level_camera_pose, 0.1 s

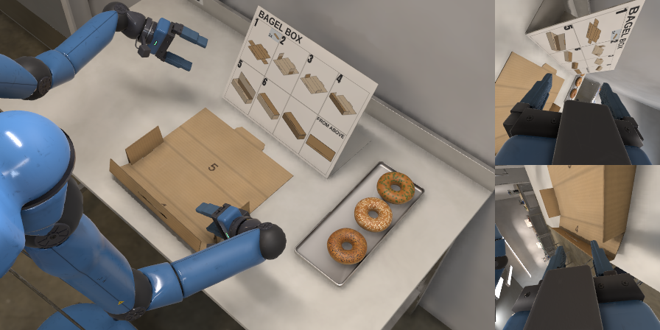R -90 1246 749, -62 53 57, 39 85 -36, 50. L -138 1135 1194, 87 47 -12, 47 -88 -6, 94. Base. Camera 1356, 0 81 59, 100 0 0
R477811437438553557539585464050 L465784549587547488547412494094 B500500500

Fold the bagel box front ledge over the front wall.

R478811437 L465785549
